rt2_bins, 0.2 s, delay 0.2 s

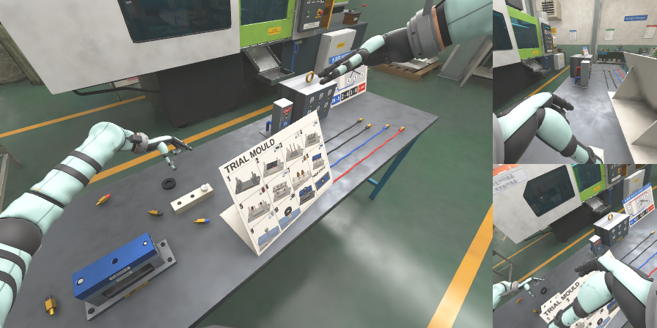R 506 -100 479, -18 86 -48, 92 -3 -40, 81, tips 13 -10 103, 18 89 104, 3 89 105. L 584 271 178, -15 -69 -71, -98 21 0, 60, tips 13 10 103, 13 -87 104, 5 -36 63. Base. Camera 125 9 611, 72 8 -69, 10 -99 -1

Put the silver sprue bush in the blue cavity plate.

0 128 128 128 128 128 128 0 128 128 128 128 128 128 128 128 128 128 128 95 128 128 128 154 128 125 128 128 131 128 128 128 128 128 128 128
